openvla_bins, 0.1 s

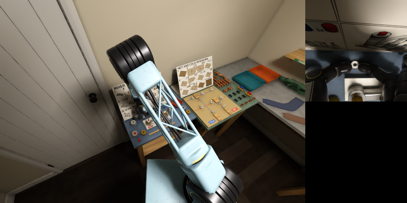R -74 131 1058, 6 61 79, 89 -40 24, 14, tips 0 -22 158, 30 120 161, 0 15 160, -30 121 161. Base. Camera 906, 0 -64 -77

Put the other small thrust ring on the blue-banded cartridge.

127 125 125 128 128 128 0 128 129 128 128 126 130 128 128 128 128 126 128 128 128 128
